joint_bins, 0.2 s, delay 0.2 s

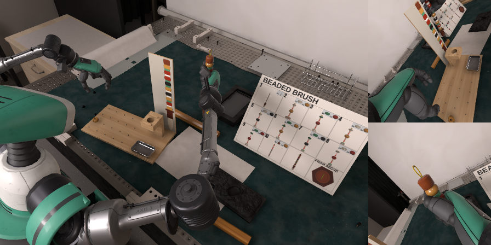R joints 131 48 -115 88 -25 8 -149, 694 -76 1111, 17 95 -26, 98 -16 7, 0, tips 51 84 80, 21 46 75, 6 40 65, -10 36 60, -28 89 109. L joints 129 79 -84 127 98 -77 24, 447 220 1034, 0 0 -100, -89 46 0, 56, tips 15 -11 124, 24 -82 125, 6 -82 125, -10 -40 66, -21 -39 59. Torso joints 156. Base. Camera 45 -598 1706, 52 47 -72, 66 -75 -1

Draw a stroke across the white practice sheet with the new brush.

119 131 135 132 127 126 123 0 128 128 128 128 128 128 128 128 128 128 128 128 128 128 128 128 128 128 128 128 128 128 147 128 128 128 128 128 128 128 128 128 128 128 128 128 128 128 128 128 128 128
